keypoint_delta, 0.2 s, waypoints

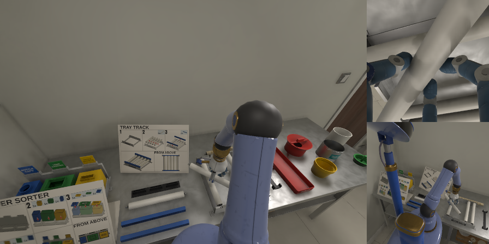R 166 709 455, 0 100 0, 52 0 85, 32, tips 0 -29 146, 17 14 144, -17 14 145. Base. Camera 827, 0 61 79, 100 0 0

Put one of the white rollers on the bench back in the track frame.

R514501507504499514495499485t500510497i496494498m504494497 B500500500
